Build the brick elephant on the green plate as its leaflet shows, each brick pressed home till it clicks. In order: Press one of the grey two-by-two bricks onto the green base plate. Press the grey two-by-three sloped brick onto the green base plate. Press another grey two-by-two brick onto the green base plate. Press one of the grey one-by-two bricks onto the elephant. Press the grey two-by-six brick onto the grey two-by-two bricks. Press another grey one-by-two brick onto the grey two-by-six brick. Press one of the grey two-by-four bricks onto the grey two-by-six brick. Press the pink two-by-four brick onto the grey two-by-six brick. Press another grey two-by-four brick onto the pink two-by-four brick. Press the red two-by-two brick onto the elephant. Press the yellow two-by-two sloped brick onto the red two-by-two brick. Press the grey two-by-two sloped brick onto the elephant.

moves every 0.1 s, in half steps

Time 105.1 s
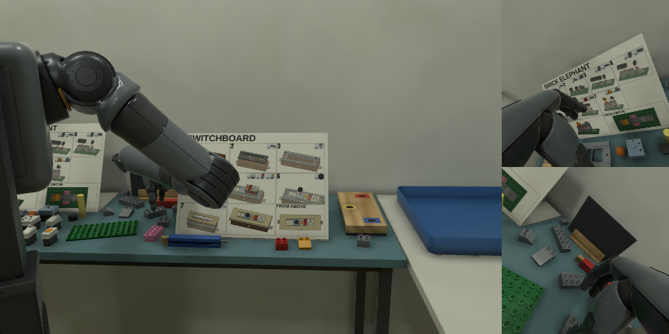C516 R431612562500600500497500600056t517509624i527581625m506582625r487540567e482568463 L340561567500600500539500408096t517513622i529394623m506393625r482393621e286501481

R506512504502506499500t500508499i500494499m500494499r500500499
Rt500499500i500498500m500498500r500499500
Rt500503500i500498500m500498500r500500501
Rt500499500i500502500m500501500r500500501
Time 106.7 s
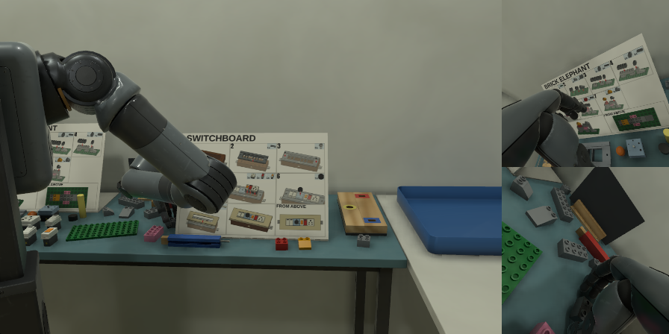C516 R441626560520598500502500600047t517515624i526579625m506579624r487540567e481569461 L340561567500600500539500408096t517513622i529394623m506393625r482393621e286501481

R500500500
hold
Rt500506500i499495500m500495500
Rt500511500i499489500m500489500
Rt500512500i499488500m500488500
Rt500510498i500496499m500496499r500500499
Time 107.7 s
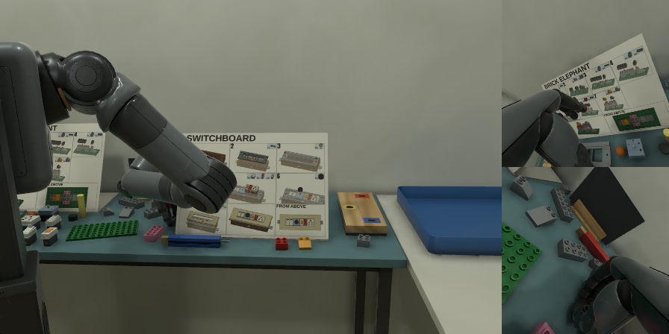C516 R441626560520598500501500600020t518531622i525563623m506571624r487540564e481569461 L340561567500600500539500408096t517513622i529394623m506393625r482393621e286501481

Rt502526490i499491498m500482494r500500497
R500498500t501521493i500494499m500484495r500500497
R500490500t500514496i500498500m500487496r500500497
R497476499t499507498i500502500m500490497
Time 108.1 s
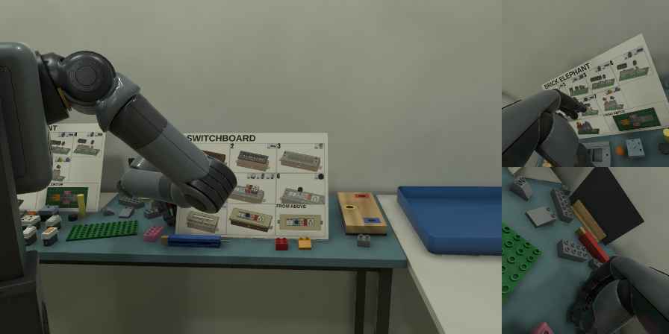C516 R441625560520598500501500600020t518531623i525562624m506571625r487540560e481569461 L340561567500600500539500408096t517513622i529394623m506393625r482393621e286501481

R478464496499496498500t499504499i500503501m500492498r500501497
R441460490499494498500t499502500i500504501m500493498e495504521
R406466483500490500500e482516530
R385478478500488500500t499503499m500490497r500501499e466528535
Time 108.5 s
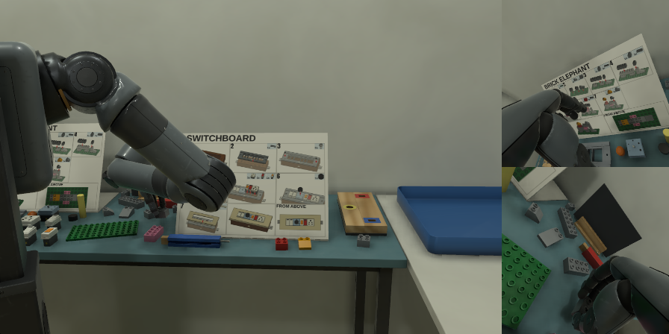C516 R429617558520598501497500600024t517528623i525565624m506571625r487541557e480570465 L340561567500600500539500408096t517513622i529394623m506393625r482393621e286501481

R375488476500486500500t500505498i500500499m500491497e453534540
R373492476500484500500t500509498i500497499m500490497r500502499e445534542
R385502478500486500500t500512497e445532537
R405514481500490500500t501517496i500495499m500489496e448528529
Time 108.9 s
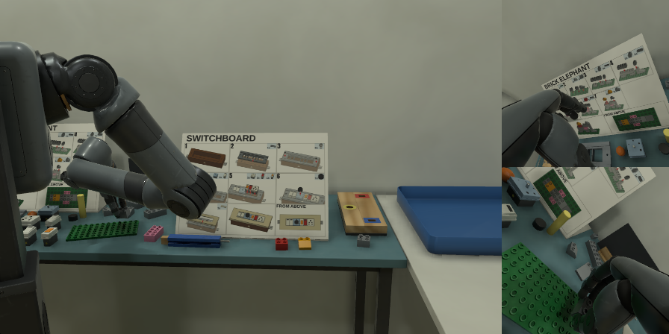C516 R403616553521598503486500599023t517527623i525564624m506569625r486543556e468578473 L340561567500600500539500408096t517513622i529394623m506393625r482393621e286501481

R433522487498494501500t501517495m500488496e462520517
R467524492498496501500t500516496
R489520497t500514496i500499500m500490497
Rt500513497
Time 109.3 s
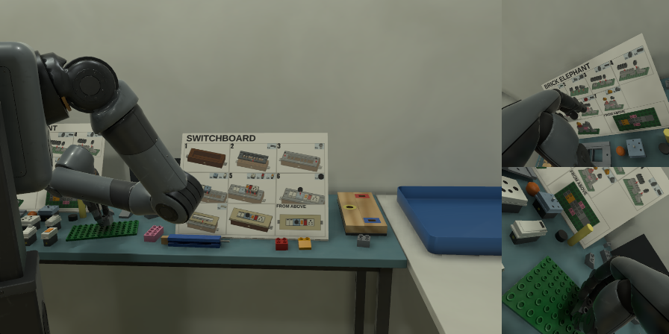C516 R393621551521598503483500599022t517528623i525563623m506569625r486543556e463581476 L340561567500600500539500408096t517513622i529394623m506393625r482393621e286501481

R502502499501500502500t500512497i500500501m500490497
Rt500510498m500491497
R500500500t500509498i500501500
R498502501500496500500t499506499i500502500m500492498
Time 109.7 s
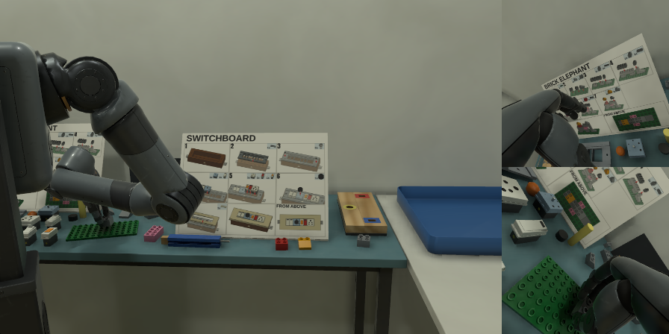C516 R394621551520598504483500599022t517528623i525563624m506570625r486543556e463581475 L340561567500600500539500408096t517513622i529394623m506393625r482393621e286501481

R497504499500492500500t499504499i501503500m500494498r500499501
R495504498500486500500t499504499r500499502
R491506496500478500500t499504499r500499502
R491506496500478500500t500506499i500499500m500492497
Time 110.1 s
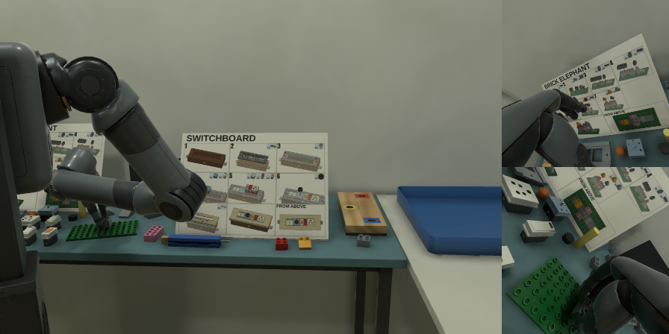C516 R393622551520598505475500597025t517527624i525566624m506570625r487542558e465579476 L340561567500600500539500408096t517513622i529394623m506393625r482393621e286501481

R496504497500484500500t500508498i500498500m500491497
R497502499498490501500t500510498r500500499
Rr500501499
Rm500493498
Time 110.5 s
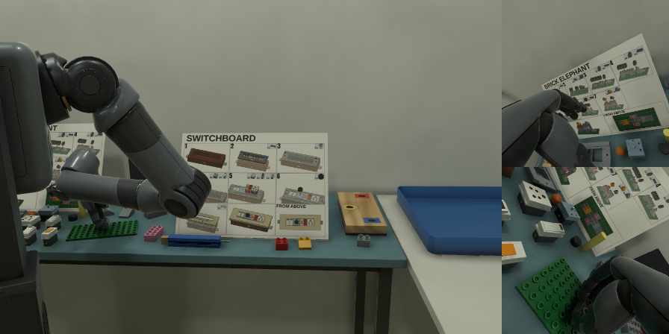C516 R391623551519598507465501593024t516527624i525565624m506569625r487542557e467578476 L340561567500600500539500408096t517513622i529394623m506393625r482393621e286501481

Rt500508498r500501499
Ri501500500r500500499
R500500500500502500500t500506499i500501500m500493498
R500504500502504499500m500494498r500499501
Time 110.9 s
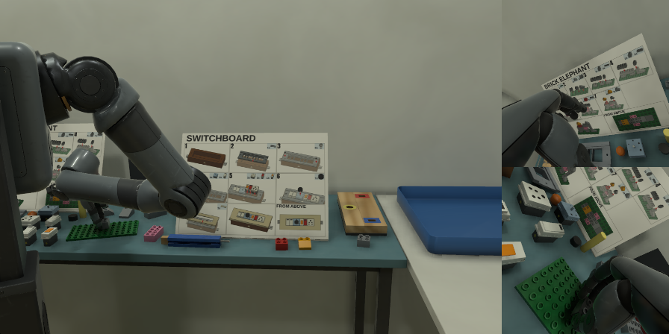C516 R391623551519598507465501594024t517527624i525565624m506569625r486543556e467578476 L340561567500600500539500408096t517513622i529394623m506393625r482393621e286501481

R498504501502504499500
R499504503
R502506504
R504506503
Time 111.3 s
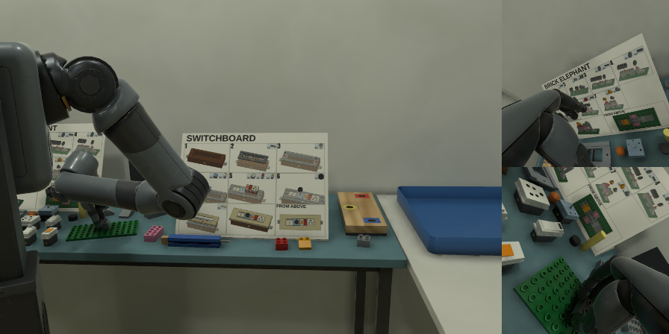C516 R391623551520598507467500594024t516527624i525565624m506569625r487542558e466579476 L340561566500600500539500408096t517513622i529394623m506393625r482393621e286501481

R504506503
R498506501
R497506499m500493497
R500506496
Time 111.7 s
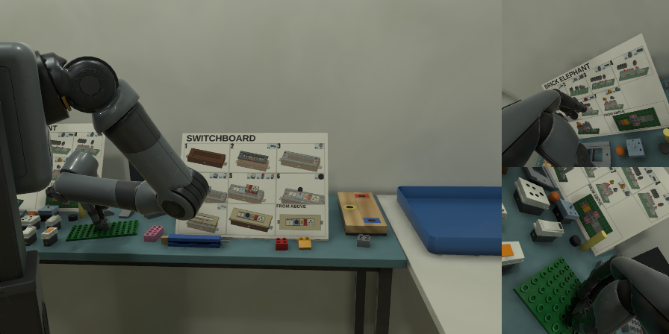C516 R391624551520598507467500594024t516527624i525566624m506569625r487542558e466579476 L340561566500600500539500408096t517513622i529394623m506393625r482393621e286501481

R502506495t502517496i500495499m500488496r500500501
R505506497t504530489i499488497m500481493
Rt506540481i499483494m500476489
R503508501i499487495m500475488r500500499
